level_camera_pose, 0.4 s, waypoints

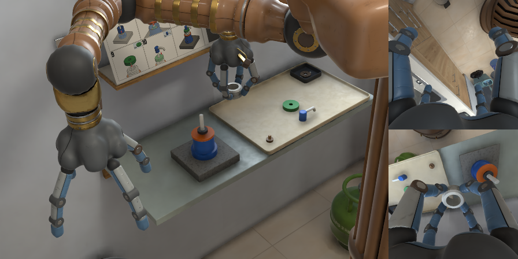R 47 889 1376, 2 100 0, -91 1 41, 48, tips 0 -33 179, 33 0 178, 0 35 178, -34 0 178. L -234 707 747, 0 100 0, 68 0 73, 195, tips 0 110 179, 110 0 179, 0 -110 179, -110 0 179. Camera 1107, -5 60 80, 100 8 0
R512722594502600500409501541048t500500500i500500500m500500500r500500500 L442677437500600500568500573195t500500500i500500500m500500500r500500500

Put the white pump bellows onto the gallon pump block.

R490717580501600500404501529033t500508497i489500496m500490496r510500496 L441677437500600500568500573195
